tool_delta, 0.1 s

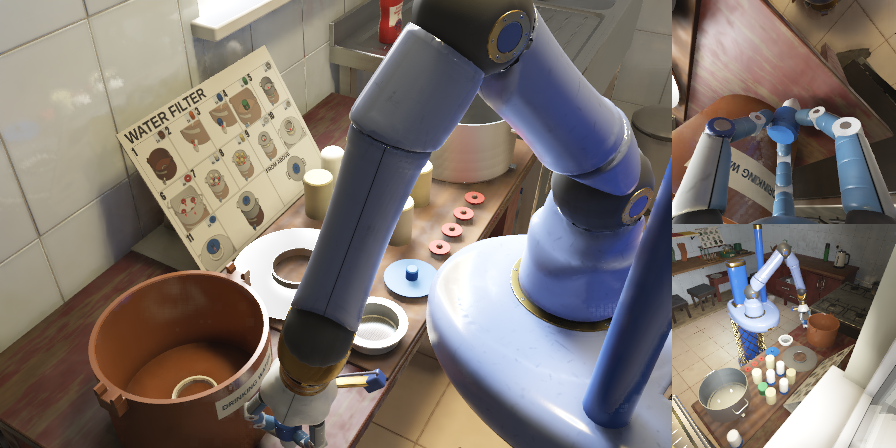R -70 724 505, -19 95 24, -38 16 -91, 30, tips 0 -22 147, 20 12 146, -20 12 146. Base. Camera 805, -1 62 79, 100 1 0

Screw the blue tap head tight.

R499500500504503515486t500513495i484493493m515490492 B500500500
